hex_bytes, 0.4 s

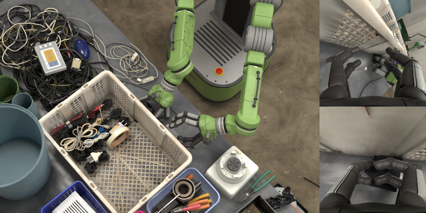R -29 1779 742, -48 68 -56, -76 0 65, 0, tips 0 0 147, 18 11 108, -18 11 108, -18 -11 108. L 80 1704 664, -93 38 0, -31 -77 56, 60, tips 18 38 147, 18 -38 147, -18 -38 146, -18 38 146. Camera 1795, 1 91 41, 100 -1 0

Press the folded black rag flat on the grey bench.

7F280281E800800800FFF80080080080080080080080080080080080080080080080080080086E800800800800800800800800800800800800
